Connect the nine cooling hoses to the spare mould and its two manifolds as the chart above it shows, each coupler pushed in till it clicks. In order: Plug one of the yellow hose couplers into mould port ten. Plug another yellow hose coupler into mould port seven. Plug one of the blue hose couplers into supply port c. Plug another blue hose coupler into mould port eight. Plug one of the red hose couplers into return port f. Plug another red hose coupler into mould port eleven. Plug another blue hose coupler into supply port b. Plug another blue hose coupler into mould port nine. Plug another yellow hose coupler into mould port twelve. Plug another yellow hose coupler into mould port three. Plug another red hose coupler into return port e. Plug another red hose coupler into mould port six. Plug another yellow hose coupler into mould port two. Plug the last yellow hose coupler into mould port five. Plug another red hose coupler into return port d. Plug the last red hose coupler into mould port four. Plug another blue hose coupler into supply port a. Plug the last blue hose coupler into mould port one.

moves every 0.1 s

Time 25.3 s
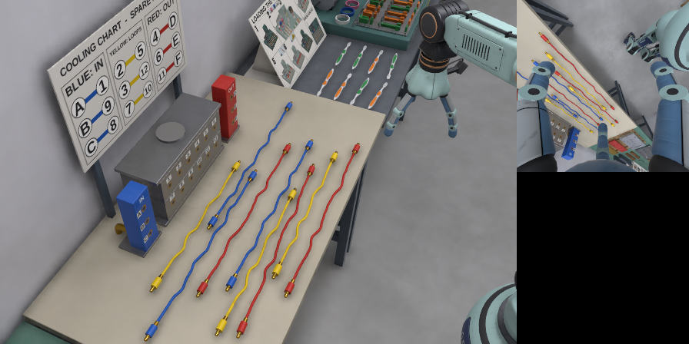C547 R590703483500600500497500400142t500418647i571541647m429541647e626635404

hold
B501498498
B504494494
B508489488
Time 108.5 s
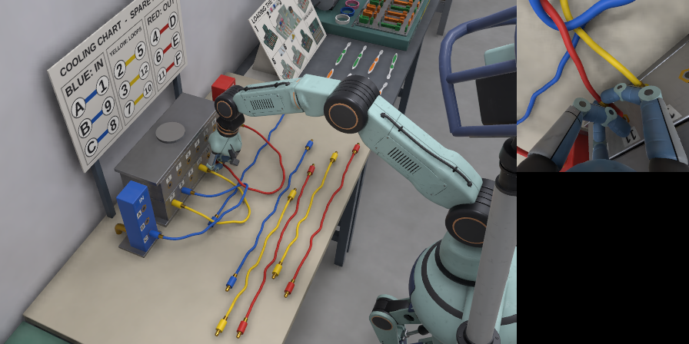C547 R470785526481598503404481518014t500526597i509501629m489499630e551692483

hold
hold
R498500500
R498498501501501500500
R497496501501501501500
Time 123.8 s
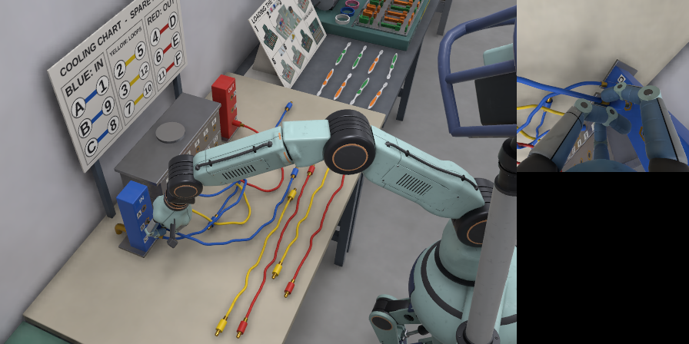C547 R440768453468594515415465538016t500528601i510500631m490500631e544686445

hold
hold
R499500500
R498502501
R497503503
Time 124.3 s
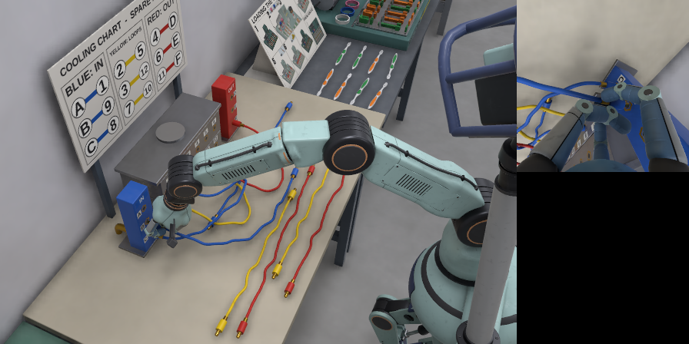C547 R440768453468593515415464538016t500528601i510500631m490500631e544686445

R497502504
R498502504
R498502504
R496501503
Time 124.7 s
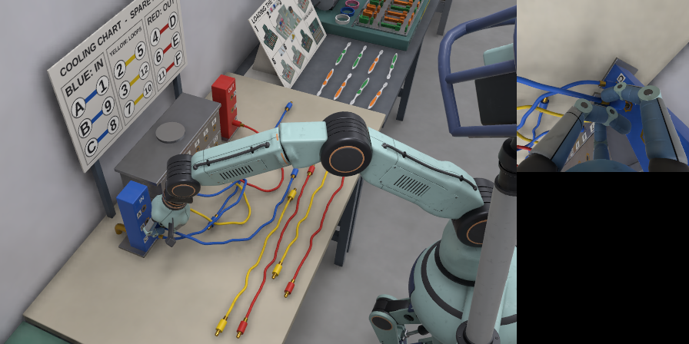C547 R438769455468593515415464538016t500528601i510500631m490500631e543688446

R496500502
R496498501
R496497500
R495497500
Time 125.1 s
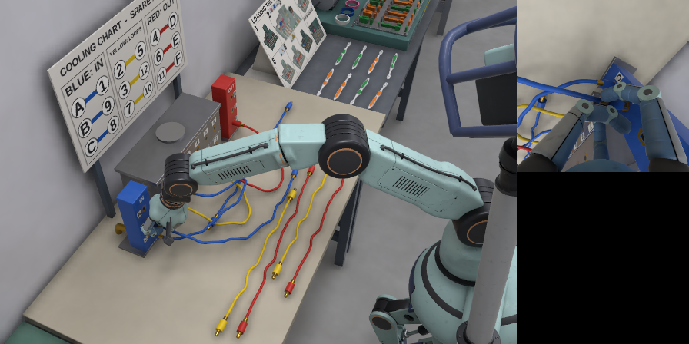C547 R437769455468594515415465538016t500528601i510500630m490499630e542689446

R495498501
R495500502
R494500503
R493500503
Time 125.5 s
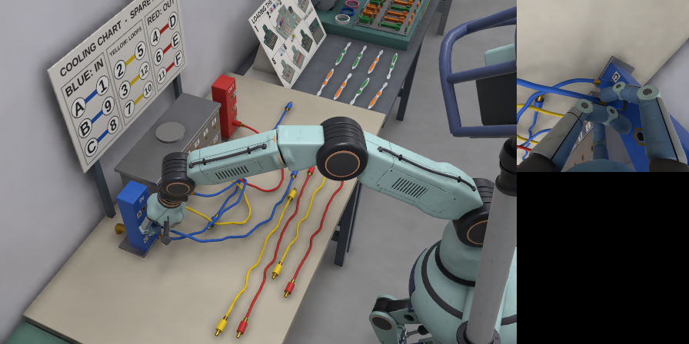C547 R436768455468594515415465538016t500528601i510499630m489498630e541691446

R492499503500500501500
R491499504
R491500505
R491501504
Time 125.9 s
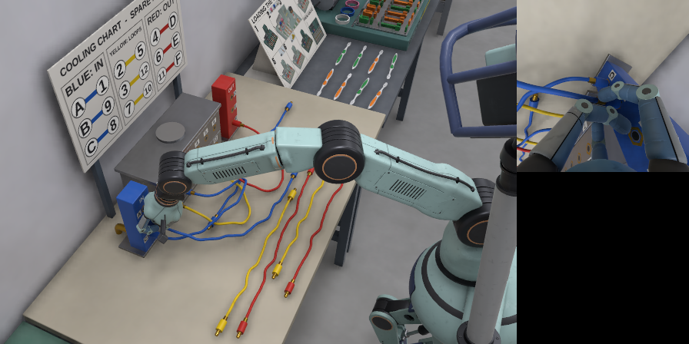C547 R434768456467593515415464538017t500528601i510496628m489495628e539694446

R499501500
R500500500
hold
hold
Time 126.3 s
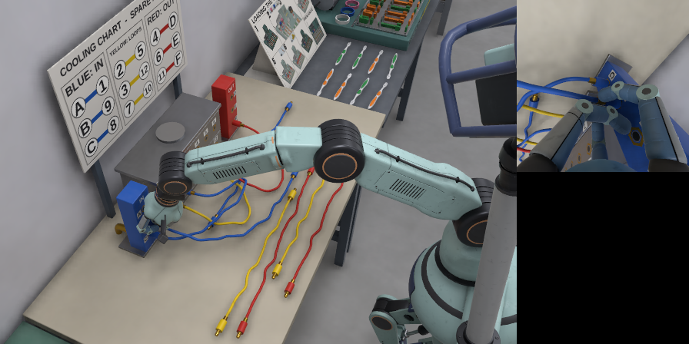C547 R434768456467593515415464538017t500528601i510497629m490496629e540693446

hold
hold
R503500499
R507500496
R506500497
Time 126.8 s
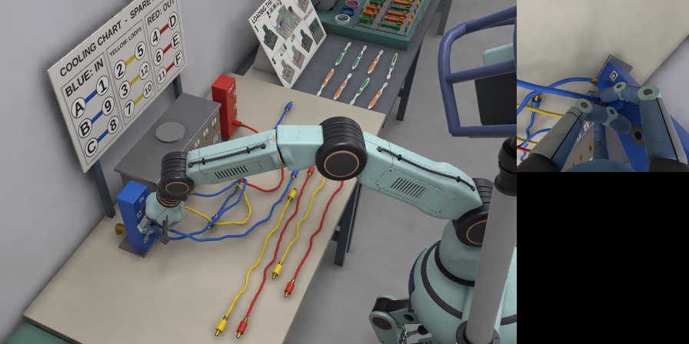C547 R435768456467593515415464538016t500528601i510499630m490499630e541690446

hold
hold
hold
Ri511506502m489506502
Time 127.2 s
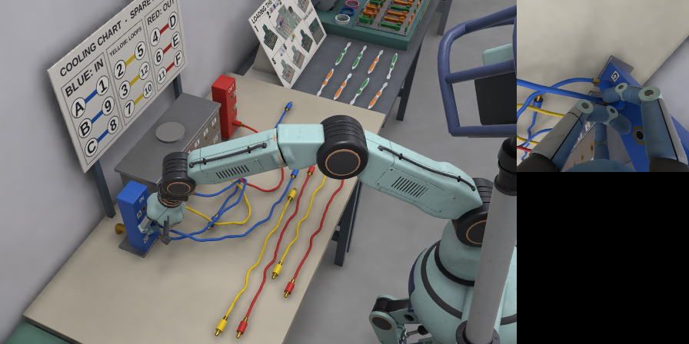C547 R436768455467593515415464538016t500528601i510502631m490502631e541690446

Ri516511509m484512509
R501500499i516512509m485514509
Rt500500501i508508507m492508507
Ri498500504m502500504
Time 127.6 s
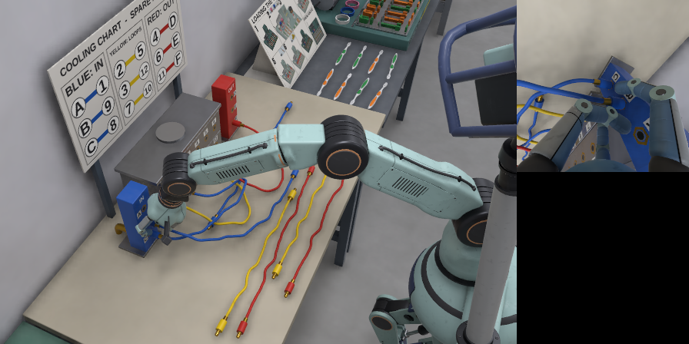C547 R436768455467593515415464538041t500529602i525514640m475514640e541690446

Ri494497503m506496503
Ri494496503m506496503
Ri497498503m503499503
Ri500500503m500500503
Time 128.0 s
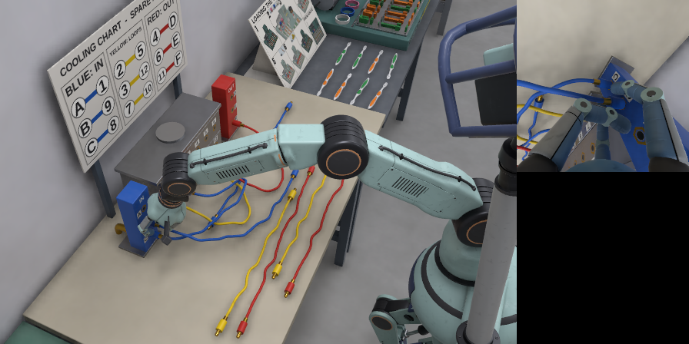C547 R436768455467593515415464538032t500529602i519511644m480511644e541690446

Ri501501503
hold
Rm501500501
R502498501t500489512i510506497m490506497
R514487504t500463528i507504486m493505487
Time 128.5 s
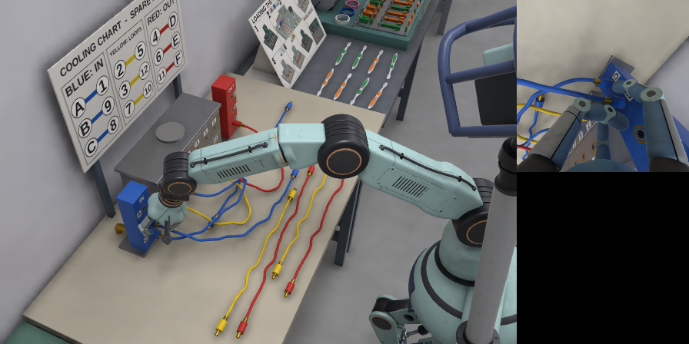C547 R436768455467593515415464538034t500526605i522512646m479512646e542689446

R528477510t500456528m494504487
R540478520500501500500i500500490m500500490
R548485528500504499500i495497497m505497497
R550492532500512499500t500495501i489494499m510494499
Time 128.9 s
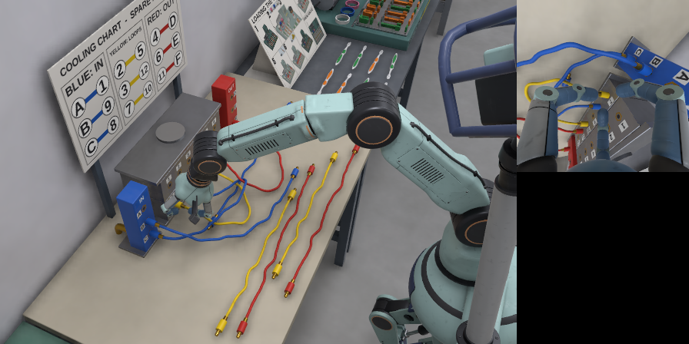C547 R455759465467593517417463542031t500483632i524513633m477514633e555672450

R549497532500520499500t500498498i502501509m498501509
R549500531500526499500t500499500i497498500m503498500
R548501531500528498500t500503499i494497495m506497495
R545502531500529498500t500500502i493496495m507496495
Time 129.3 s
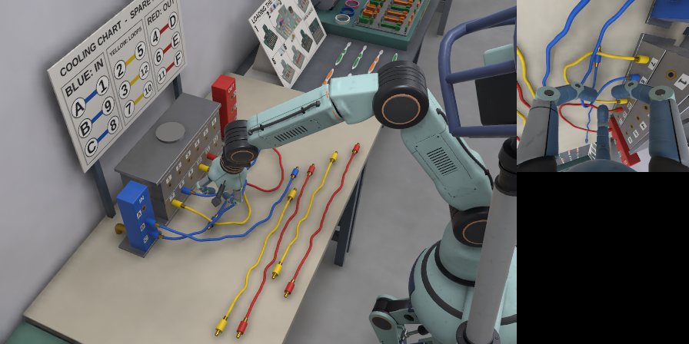C547 R476759480476593527438464570022t500483632i517510633m482510633e567662453

R541502531500530499500t500500501m504498498
R539504530500530499500
R540506530500530499500t500499500
R541507532500529499500
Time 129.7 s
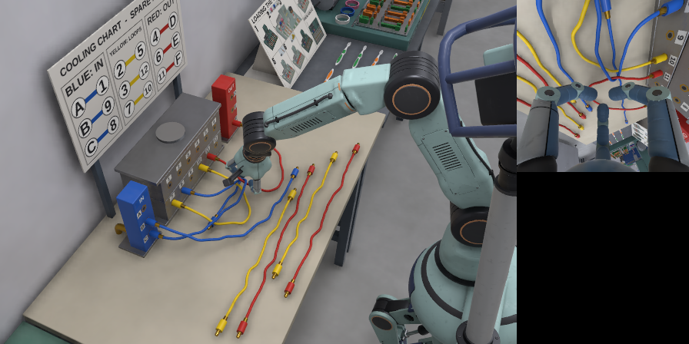C547 R494761493490594534475465590019t500482633i516509633m484509632e573658456

R542507533500528499500
R544509535500529499500
R545512536500529499500
R540516533500525499500
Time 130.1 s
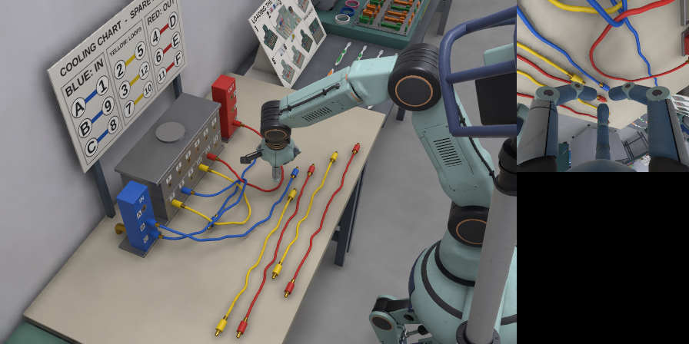C547 R514766509506594534515466593020t500482633i515509633m484509632e576657461

R534520529500522500500
R523524520500515500500
R513524512501509499500
R507516505
